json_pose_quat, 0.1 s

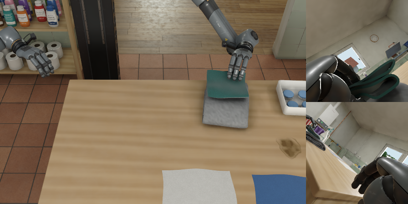R 466 -108 911, 43 48 -77, 51 57 64, 30, tips 17 24 123, 26 70 125, 6 70 125, -15 71 121. L 531 611 945, 75 -29 -60, -57 20 -80, 18, tips 17 -30 123, 25 -65 124, 6 -64 124, -14 -64 121. Camera 1507 310 1803, -70 0 -71, 0 100 0
{"right": {"position": [0.466, -0.108, 0.911], "rotation": [0.121, 0.334, 0.879, 0.319], "gripper": 0.030, "thumb": [0.017, 0.024, 0.123], "index": [0.026, 0.070, 0.125], "middle": [0.006, 0.070, 0.125], "ring": [-0.015, 0.071, 0.121]}, "left": {"position": [0.531, 0.611, 0.945], "rotation": [0.251, -0.512, 0.733, -0.371], "gripper": 0.018, "thumb": [0.017, -0.030, 0.123], "index": [0.025, -0.065, 0.124], "middle": [0.006, -0.064, 0.124], "ring": [-0.014, -0.064, 0.121]}}

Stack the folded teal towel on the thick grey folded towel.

{"right": {"thumb": [0.017, 0.023, 0.123], "index": [0.025, 0.070, 0.125], "middle": [0.006, 0.070, 0.124]}, "left": {"position": [0.517, 0.617, 0.943], "rotation": [0.256, -0.514, 0.733, -0.365], "gripper": 0.033, "thumb": [0.016, -0.021, 0.122], "index": [0.026, -0.074, 0.123], "middle": [0.006, -0.075, 0.124], "ring": [-0.015, -0.072, 0.121]}}
